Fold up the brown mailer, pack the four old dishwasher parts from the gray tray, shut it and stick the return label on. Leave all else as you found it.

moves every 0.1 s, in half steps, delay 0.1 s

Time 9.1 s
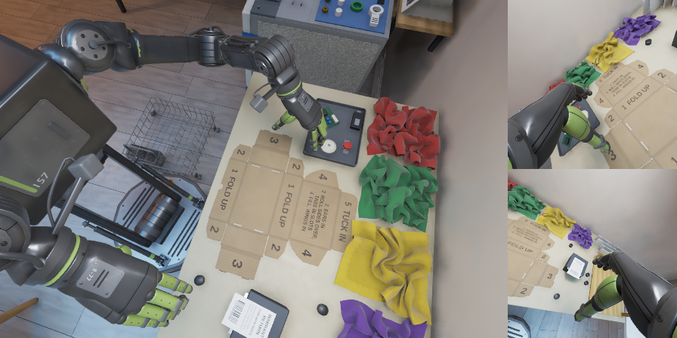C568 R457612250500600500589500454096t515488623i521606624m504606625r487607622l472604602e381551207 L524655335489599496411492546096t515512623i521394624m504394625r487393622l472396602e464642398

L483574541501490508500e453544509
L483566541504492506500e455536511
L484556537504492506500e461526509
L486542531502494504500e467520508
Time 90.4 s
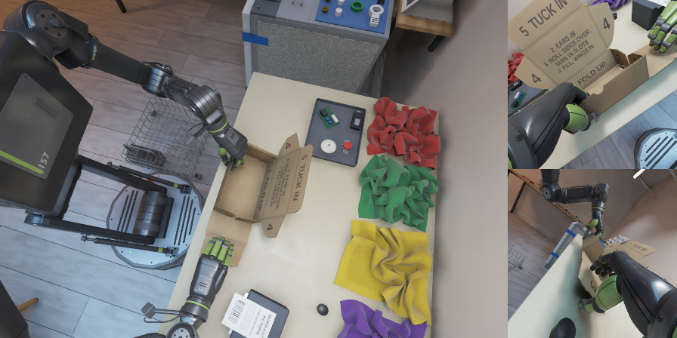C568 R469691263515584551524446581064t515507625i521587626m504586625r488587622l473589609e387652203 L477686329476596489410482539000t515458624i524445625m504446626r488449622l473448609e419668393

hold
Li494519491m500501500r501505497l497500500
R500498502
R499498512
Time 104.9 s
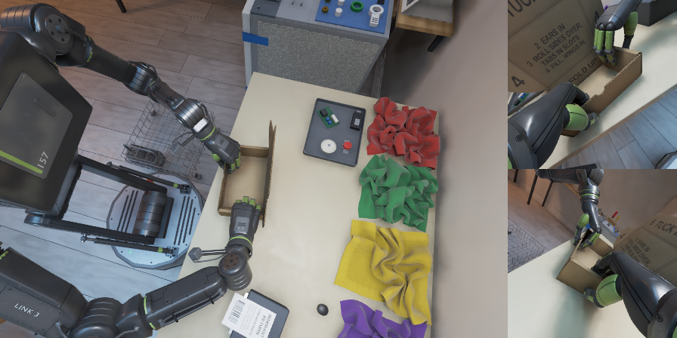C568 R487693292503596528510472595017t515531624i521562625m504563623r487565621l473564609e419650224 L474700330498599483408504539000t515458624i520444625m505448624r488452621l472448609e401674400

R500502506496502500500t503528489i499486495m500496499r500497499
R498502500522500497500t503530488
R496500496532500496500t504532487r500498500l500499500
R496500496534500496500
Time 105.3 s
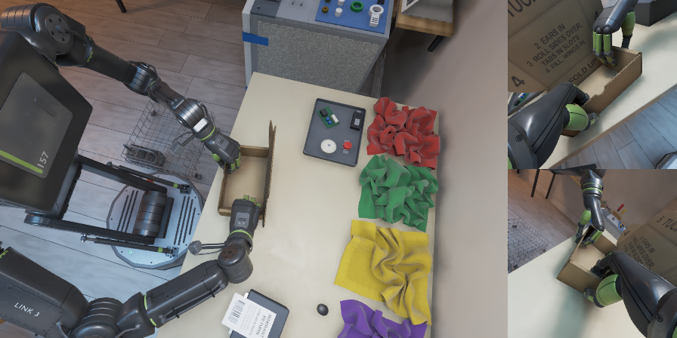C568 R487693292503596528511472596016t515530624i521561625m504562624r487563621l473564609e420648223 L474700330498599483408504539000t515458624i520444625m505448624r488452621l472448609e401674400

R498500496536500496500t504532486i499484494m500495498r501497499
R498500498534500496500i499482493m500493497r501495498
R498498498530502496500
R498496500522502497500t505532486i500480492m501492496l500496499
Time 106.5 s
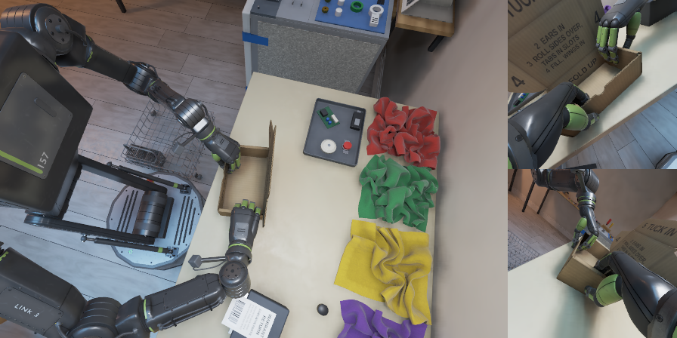C568 R487693291503595532510468594010t515534623i521558624m505559623r487560620l473563609e419649223 L474700330498599483408504539000t515458624i520444625m505448624r488452621l472448609e401674400

R499502516464502504500t505534483l500499500
R499500510498502500500i499486494m500497499l500499500
R498498504522500497500
R496498500534500496500t505535482
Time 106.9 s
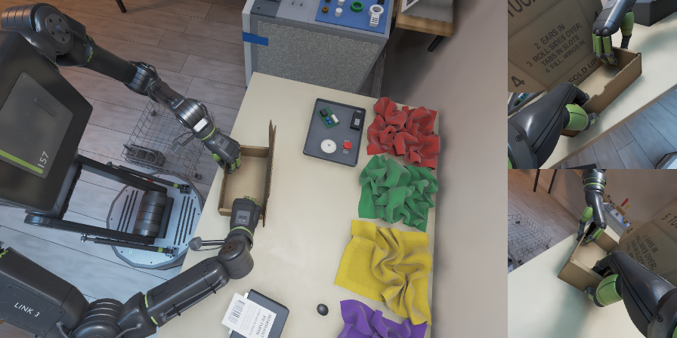C568 R487693292502598521511479597009t515533623i521557624m505558623r488559619l473561609e422646223 L474700330498599483408504539000t515458624i520444625m505448624r488452621l472448609e401674400

R496498500536500496500
R496498500536500494500t505534483r500498500l500499500
R496496502534500494500t505532484
R498494504530500496500t505531485r501497499l501496499
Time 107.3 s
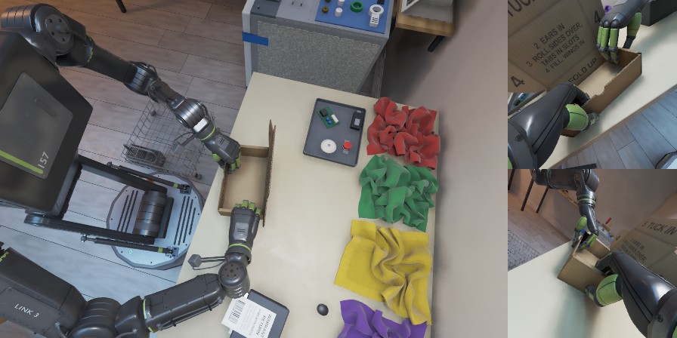C568 R487693291505588547510453588006t515536622i521556623m505558623r487559620l472565609e415654224 L474700330498599483408504539000t515458624i520445625m505448624r488452621l472448609e401674400

R498494504522500497500i499488495r501497499
Rl501494499
Rl501494499
hold
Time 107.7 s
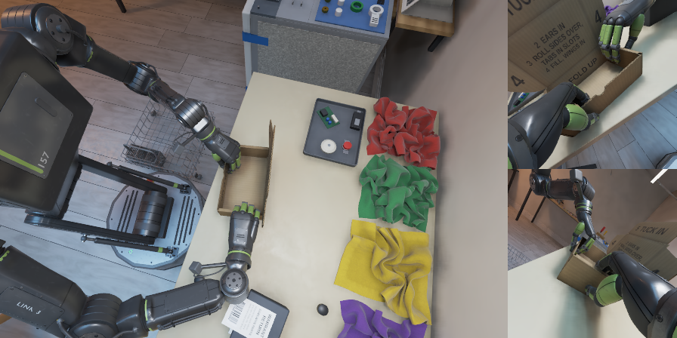C568 R487693290505585552508448585007t515536622i521557624m505558623r488559620l473566609e415655225 L474700330498599483408505539000t515458624i520445625m505448625r488452621l472448609e401674400

Rr500497499
R499494510496502500500
R501494518470502504500e519472485
R500494524452502505500t505530486
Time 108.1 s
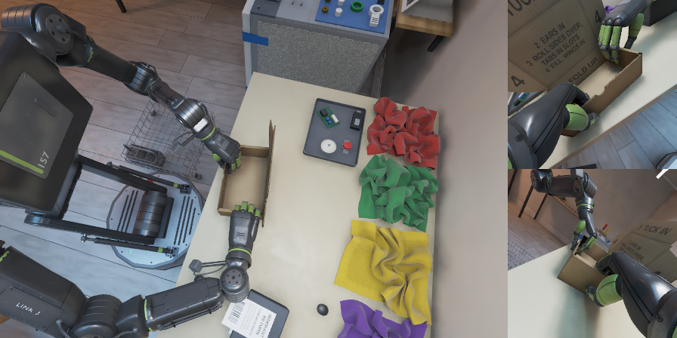C568 R487694290504589545509454589006t515537622i521557624m505558623r488559620l473565609e415654225 L474700330498599483408505539000t515458624i520444625m505448624r488452621l472448609e401674400

R500496526448502505500
R501496520468502504500r500497499
R499496514500500500500t505530485m500497498r500497499l499500500
R495496508524500498500t506534483i499485495m500494498r500497499
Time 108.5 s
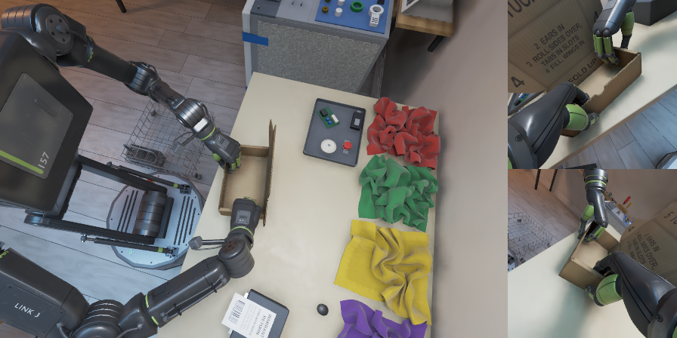C568 R487694292502599517511483598005t515536622i521555623m505557622r488558620l474560608e422645223 L474700330498599483408504539000t515458624i520444625m505448624r488452621l472448609e401674400

R494494502534500496500
R494496500538500497500l500499500
R496498500536500496500m500495498r501496499
R496496502534500496500i499485493
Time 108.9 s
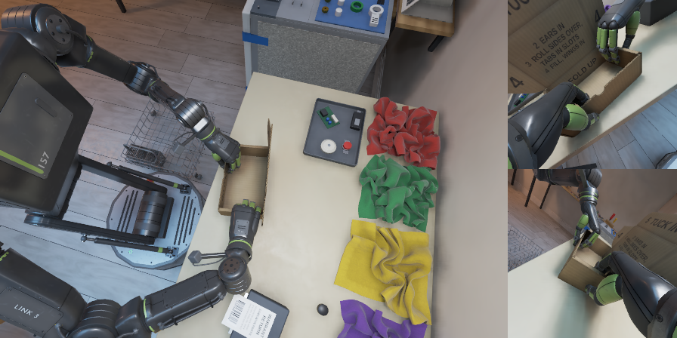C568 R487693291504592539510461591005t515537623i521556625m504557623r488559620l473563609e418650223 L474700330498599483408504539000t515458624i520444625m505448624r488452621l472448609e401674400

R498496502530502496500t506533483
R498496502524502496500r500495498l501496499
hold
hold
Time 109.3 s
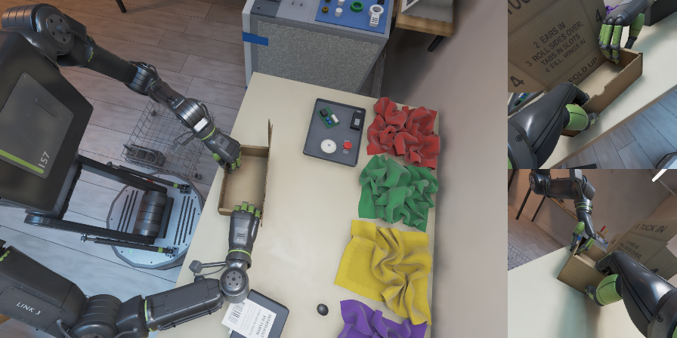C568 R487693291505586551509448585006t515536623i522557624m504557623r488558621l473566609e415654225 L474700330498599483408505539000t515458624i520444625m505448625r488452621l472448609e401674400

hold
R499496508490502501500 Lt497481491i500514494m500501500r500501500
R501496512470502504500e519470485 Lt500501500i500501500m500501500r500501500
R501496514462502503500 Lt500502500i500498500m500498500r500498500l500498500
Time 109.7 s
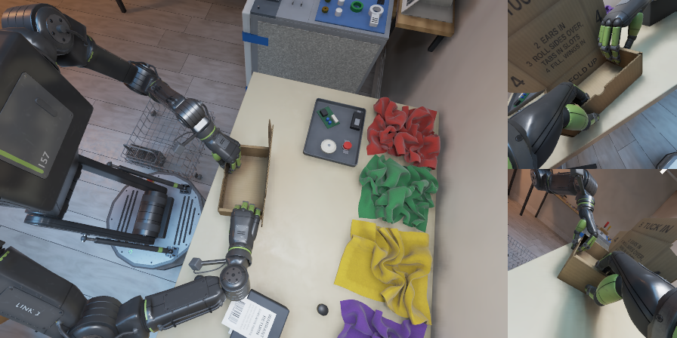C568 R487694291503592539510461592005t515537622i522556624m504557623r488558621l473563609e418651223 L474700330498599483408505539000t515459624i521444626m505448624r488452621l472448609e401674400

R499498516462502503500t506532484r501494497 L492506497t500503500i499496500m500495501r500495500l500495500
R499502514464500504500 L492484497t499511499i500490499m500487501r499486502l499487500
R499506512470500502500 L494454498t499514499i500487499m500484501r499480501l500487500
R500506506482502501500m500494497l499501501 L497418492500498496500t500510500i501488499r500489500
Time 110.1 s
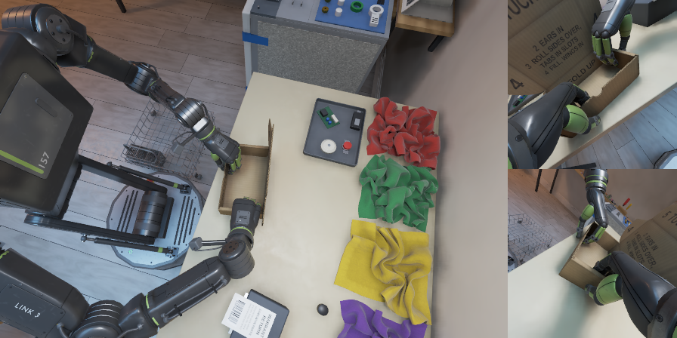C568 R487694292501599515510485598004t516537623i522556624m504557623r488557620l474561608e422645223 L473697330497599483408503539013t515466624i520436625m505439625r488443622l472439609e402674400

L493406480503492490500i500499501m500497501r500494500l500495500e540494477
L488434443505480478500t500500501i500504501r500498500l500497500e535500458
Rt505532484l500498500 L484472407506466464500e522510435
L481494389507462456500e502522404
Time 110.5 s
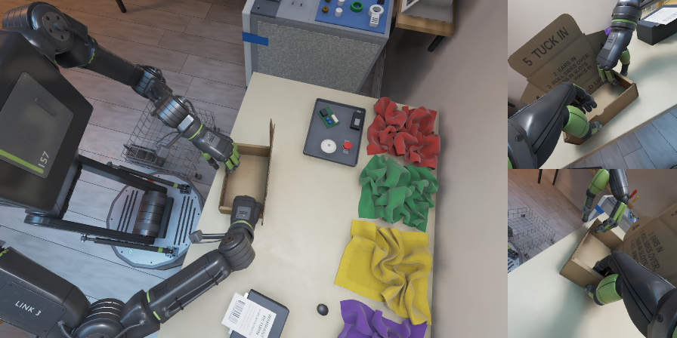C568 R487694292501599510511490599004t516537623i522556624m504556622r488557619l473562609e424643223 L472682321510599487405514529025t515473624i521433626m504433626r488433622l473432609e409673395

L479500386507464456500e486526383
L482506405504478470500
Rl500498500 L488512431503490486500
R498506502498500502500 L496510466
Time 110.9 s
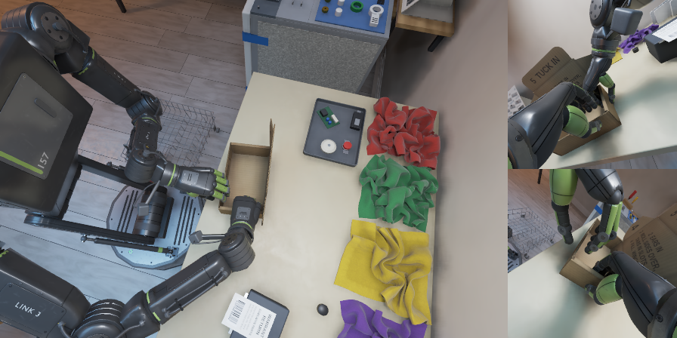C568 R487694292502599511511489599004t516538623i522556624m504557622r488557619l473560609e424644224 L470683299537593496408537511024t515473625i521434626m504433626r488433622l473431609e407677373

hold
L500498502
Rr500496498l500498499
Rt504530485i498486494m500495498 L500500502
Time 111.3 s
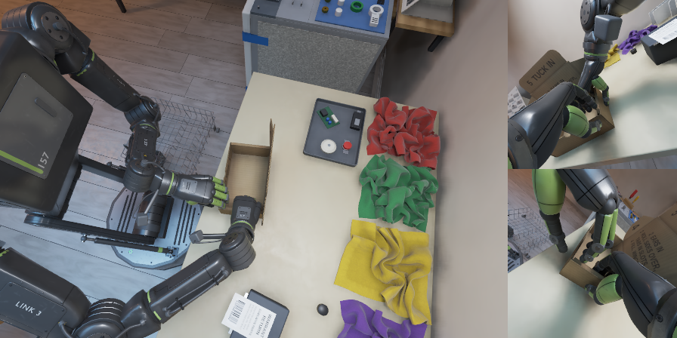C568 R487694292501600510511490599004t516538623i522556624m504557622r488557619l473558609e425643224 L469684296537593497408537510024t515473625i521434626m504433626r488433622l473431609e407677368

Rt503522490i499490496m500497499r500498499 L502504502498502500500
Rt502515495i499494498m500499500r500499500l501500500 L502512502498504500500
Rt501511497i500496499m501500501 L502516502
Rt501509498i500497500m500501501r500499500 L500516502
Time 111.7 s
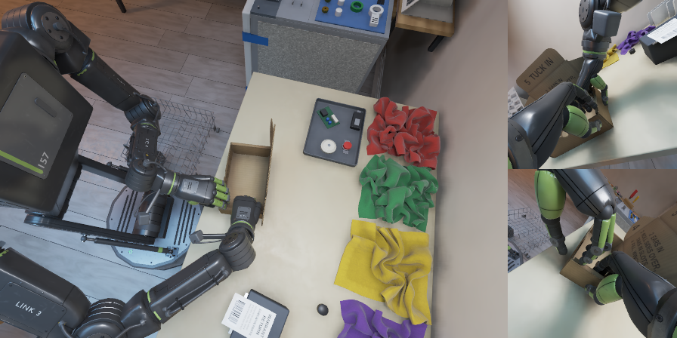C568 R487694292501600510511490599005t516537623i521556625m504557623r488557619l473558609e425643224 L470686296537593495408538512024t515473625i521434626m504433626r488433622l473431609e407678370

Rt501507498i500497499r500499500l500501500 L498520502
Rt500506498m500501500r500500501 L500526502502500502500i501500500
R498504502t500505498i500497499 L500528502
Rt500504499l499501500
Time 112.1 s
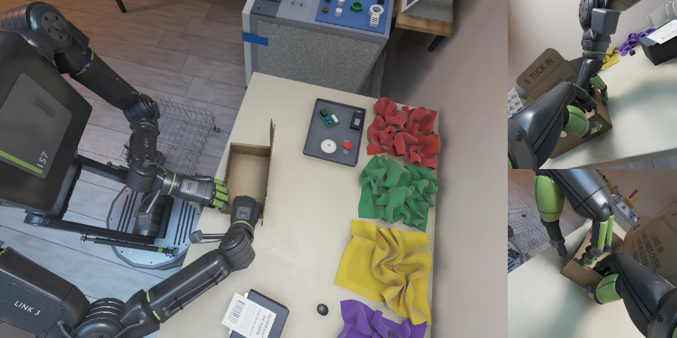C568 R487694292501600509511490599006t515537623i521557625m504559624r488558620l473559609e425643224 L470687296540592494409540511024t515473625i520433625m504433626r488433622l473431609e406678370

Rt501504499m500501501
Rt501505499m500500501
Li501502501
hold
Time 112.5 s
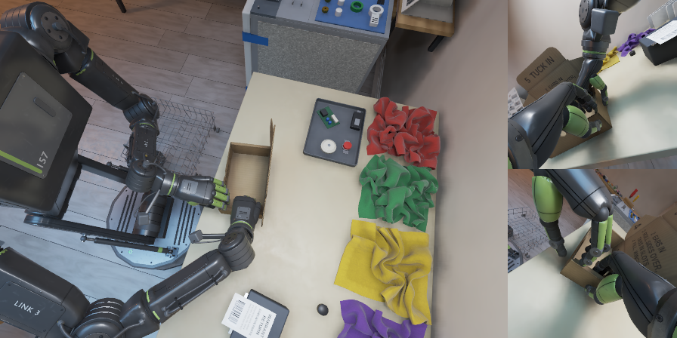C568 R487694292501600509511490599007t515537624i521557625m504559625r488558621l472560609e425643224 L470687296540591494409541511024t515473625i521433625m504433626r488433622l473431609e406678371

L502526504
L502528504
L502530504
L502532504
hold
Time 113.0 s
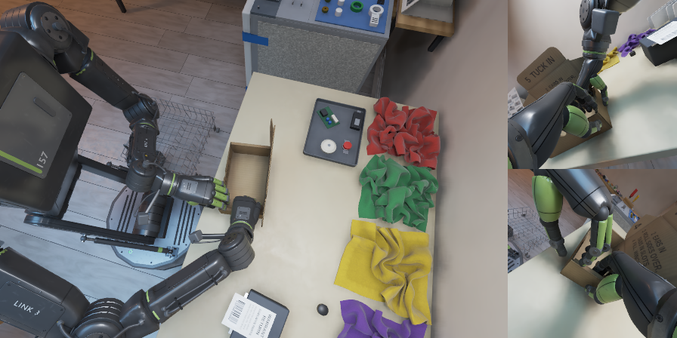C568 R487694292501600509511490599007t515537624i521557625m504559625r488558621l472560609e425643224 L470687296541591493410541511024t515473625i521433625m504433626r488433622l473431609e405678371

Li501503501
Ri500496499m500499500
Li501503500
hold
Lt500501500i500502500m500499500r500499500l500499500
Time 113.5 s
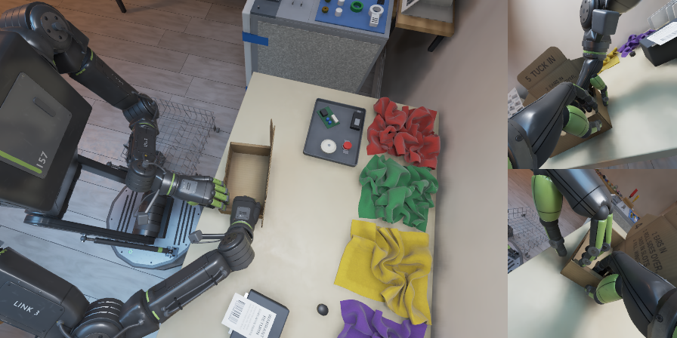C568 R487694292501600509511490599006t515536624i521557625m504559625r488558621l472560609e425643224 L470687296541591493410541511024t515473625i522433626m504433626r488433622l473431609e405678371

Rt502512496i499493498m500498499r500498499 Lt500513500i500489500m500487500r500488500l500487500
Rt503518493i499490496m500497498r500499500 Li500486500
Rm500496498 Li500485500r500491500
Ri499489496 Li500489500
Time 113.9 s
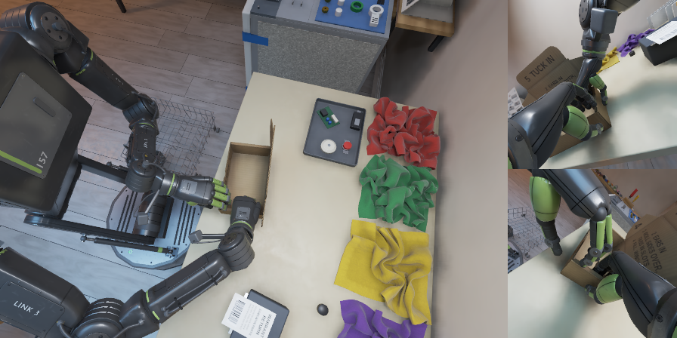C568 R487694292501600509511490599005t515537623i521557625m504558624r488558621l472560609e425643224 L469688296540591494409541511042t515482625i521426625m504423626r488423622l473421609e405678371

Rt502516494r500498499
hold
L502498506i500502501
L499476508i500506501e514496493
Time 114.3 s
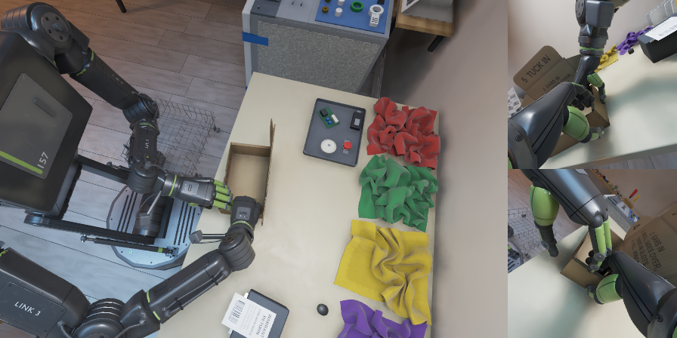C568 R487694292501600510511490599004t515538623i520557625m504558624r487558621l472560609e425643224 L470689296539592494409540512054t515485625i521412625m504421626r488420622l473418609e405678371

L498460526502498504500i500507501e516494507
L497454552i500505500
R498500502 L513464569502502506500
R498496502 L537482575505508516500
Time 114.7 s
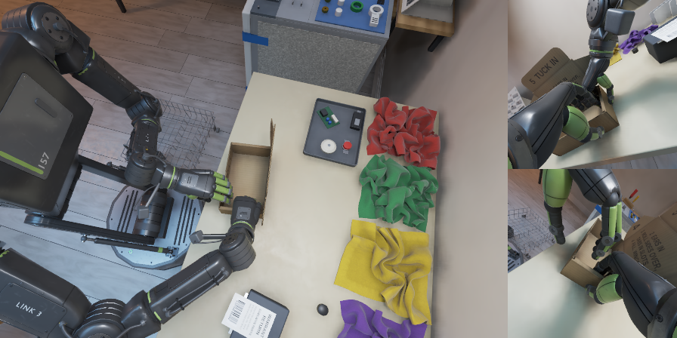C568 R487694292501600510511490599004t515538623i520557625m504558624r487558621l472560609e425643224 L470682302537593496408537511051t515486625i521419626m504420626r488420622l473418609e407677374

L560492568508516529500
R500496502 L574496557509522539500e576458537
L569494543510522537500
L554492534506520530500
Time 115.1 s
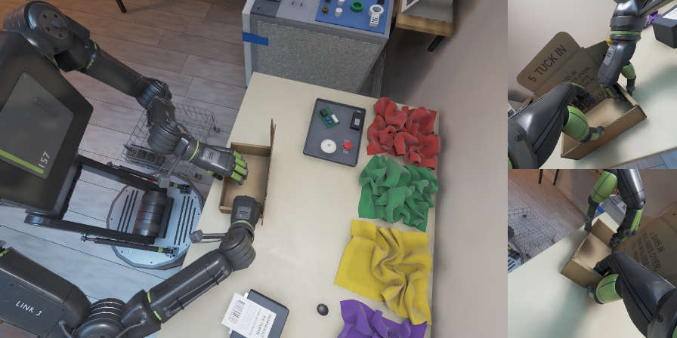C568 R487694292500600510511490599005t515538623i520557625m504558624r487558621l472560609e425643224 L481681316518598497404518523050t515486625i521420626m504420626r488420622l473418609e417672383

L529496520503512518500
R496496500 L509496509
hold
L498498500500500500500
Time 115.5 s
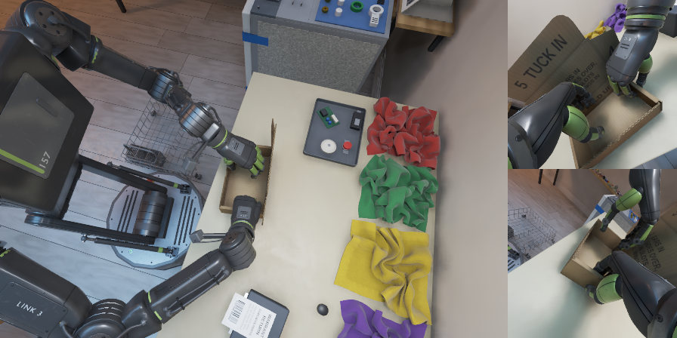C568 R487694292501600510511490599005t515538623i520557625m504558624r487558621l472560609e424643223 L488680321503600499405503532050t515486625i521420626m504420626r488420622l473418609e426666385

L498500500
hold
hold
L496498500
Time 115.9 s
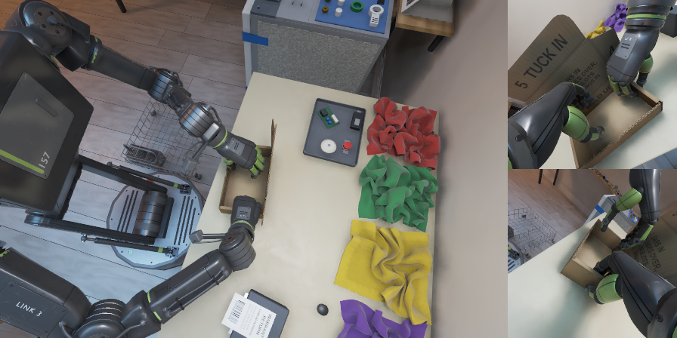C568 R487694292500600510511490599005t515538623i520557626m504558624r487558621l472560609e424643223 L488680321502600499405503532050t515486625i521420626m504420626r488420622l473418609e426666385

hold
R498498500t502515495r501497499
L498498500
hold
hold
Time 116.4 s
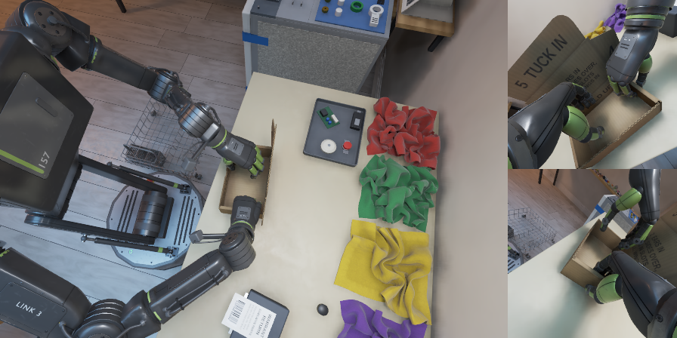C568 R487694292501600510511490599005t515538623i520557626m504558624r488558621l472560609e424643223 L488680321503600499405503532050t515486625i521420626m504420626r488420622l473418609e426666385

B502500500
B508500498
B520499495
B532499492
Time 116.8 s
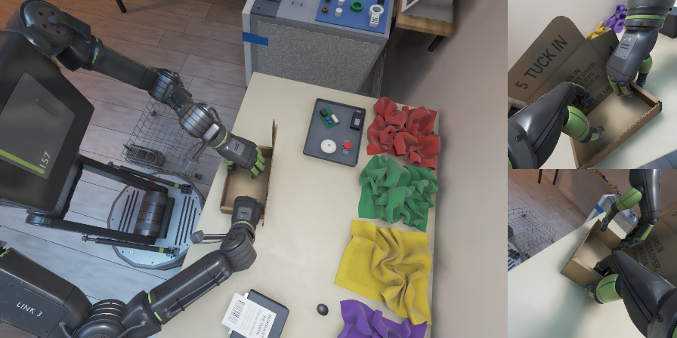C568 R489694291501600510511490599005t515538623i520557626m504558624r488558621l472560609e426643223 L490679320503600499405503532050t515486625i521420626m504420626r488420622l473418609e427666385

B541499490
R506502498 B547498489
B549498488
B547498488
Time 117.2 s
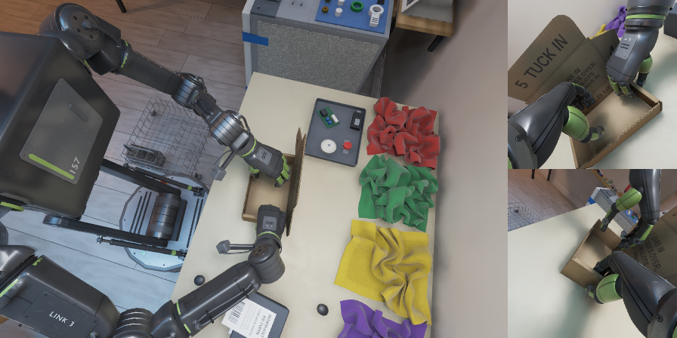C568 R507694285501600510514490598005t515538623i520557626m504558624r488558621l472560609e439643219 L509680313502600499406503535050t515486625i521420626m504420626r488420622l473418609e445666380

B541499489
B533499492
B522499495
B511499498
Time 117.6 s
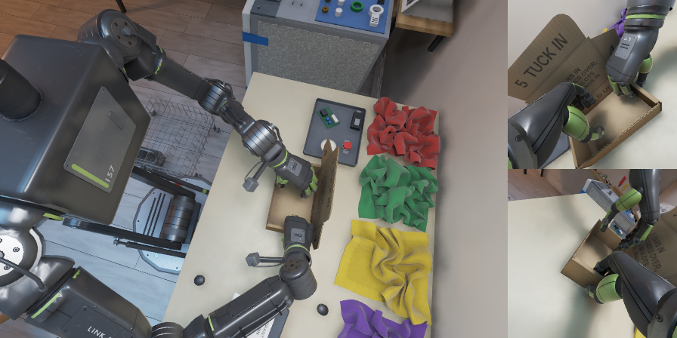C568 R522694278501600510517490598005t515538623i520557626m504558624r488557621l472560609e454643214 L525680306502600499408502538050t515486625i521420626m504420626r488420622l473418609e465666375

hold
hold
hold
hold
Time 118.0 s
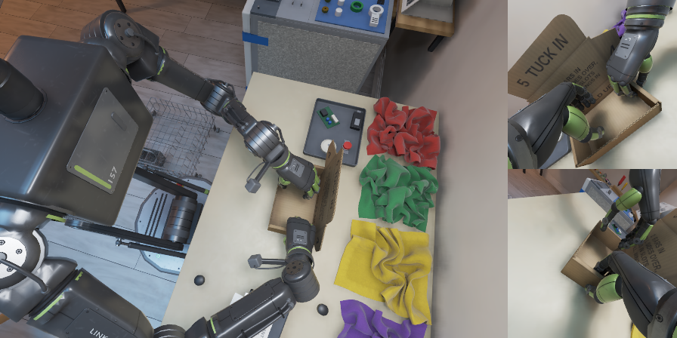C568 R522694277501600510517490598005t515538623i520557626m504558624r488557620l472560609e456643212 L525680306503600499408503538050t515486625i521420626m504420626r488420622l473418609e468667374

hold
hold
hold
Rt500514495m500496498
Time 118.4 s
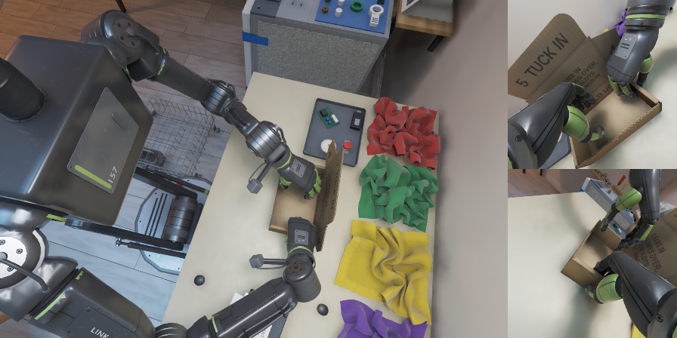C568 R523694277501600510517490598005t515538623i520557626m504558624r488557620l472560609e456643213 L526680306502600499408502538050t515486625i521420626m504420626r488420622l473418609e468666374

hold
Rt500512496i500490497r500498499
R498498504498502500500t500505499i500496499m500499500r500499500 L502498502500502500500
R497498508498506500500t500499500i500501500m500501500r500501500l500501500 L504498502500506500500
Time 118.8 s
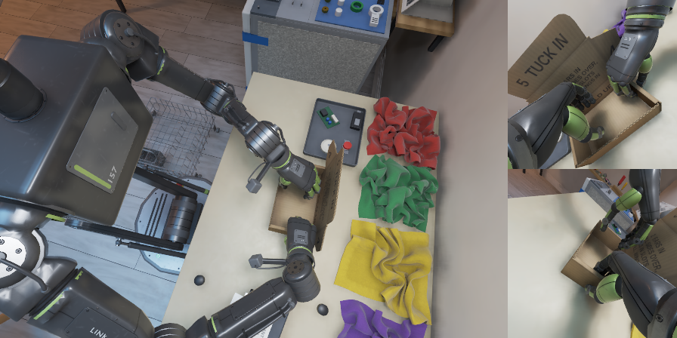C568 R523694277501600509518491598005t515537624i521557626m504558624r488557620l472560609e456643213 L526680306502600499408503538050t515486625i521420626m504420626r488420622l473418609e468666374

R497496510496508500500t500498500i500503500m500503500r500503500l500503500 L506498504500508500500
R495496508496510500500t500496500i500505500m500505500r500505500l500505500 L504498504500508500500
R498476506t500486500i500515499m500513500r500510500l500511501 L502496502
R498452502500504500500i500512499r500511501l500511500
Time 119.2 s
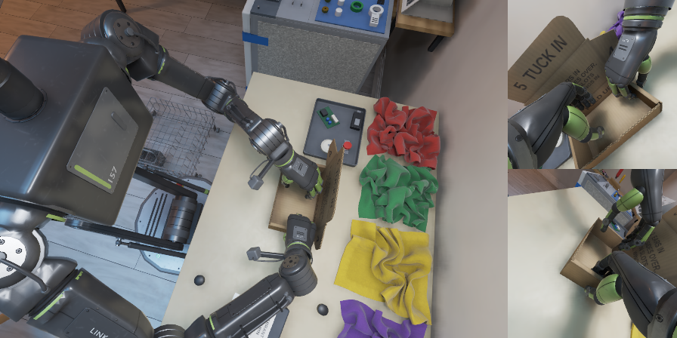C568 R523693279502600507524493597014t515533624i521562626m504562624r488561621l472564609e456643212 L528680306502600499410502543050t515486625i521420626m504420626r488420622l473418609e469666375

R498430498498516500500m500507501r500509501l500508500
R494420496498534500500i500502500
R491440491498554502500
R487468489496570504500m500501500
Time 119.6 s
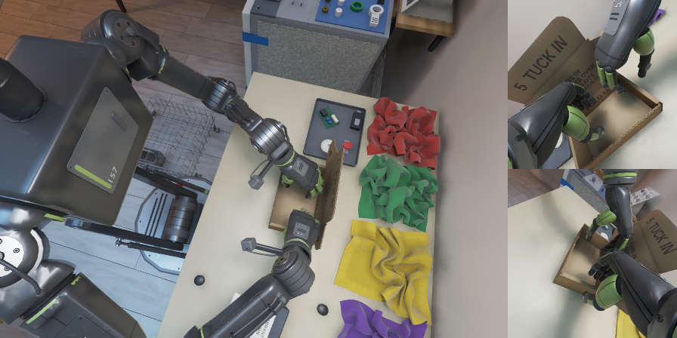C568 R522679278503600506540494591035t515522624i521573625m504572625r488572622l472574609e455638208 L528680306502600499410502543050t515486625i521420626m504420626r488420622l473418609e469665375

R485484483504576506500
R486486475514576507500r500501500
R484488463523574510500
R483492455531570512500
